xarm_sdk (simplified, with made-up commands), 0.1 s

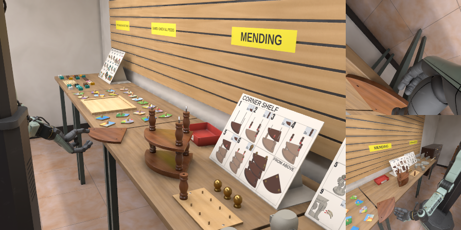R 690 -200 18, 55 -83 7, 7 -4 -100, 39, tips 19 27 149, 31 85 150, 8 86 150, -13 48 79. Base. Camera -853 -311 576, 94 -18 -29, -19 -98 0
arm.set_servo_cartesian([690.0, -200.1, 18.3, -85.7, 1.8, -146.6])
arm.set_gripper_position(291)
arm.move_thumb(19.5, 27.0, 148.5)
arm.move_index(30.7, 85.4, 150.2)
arm.move_middle(8.0, 85.7, 149.6)
arm.move_ring(-13.3, 48.5, 79.2)
base.move(0.0, 0.0, 0.0)

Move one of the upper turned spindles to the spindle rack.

arm.set_servo_cartesian([690.2, -200.8, 26.8, -85.1, 1.7, -147.1])
arm.set_gripper_position(290)
arm.move_thumb(19.7, 27.0, 148.2)
arm.move_index(30.7, 85.3, 150.2)
arm.move_middle(7.8, 86.3, 150.2)
arm.move_ring(-13.3, 48.5, 79.3)
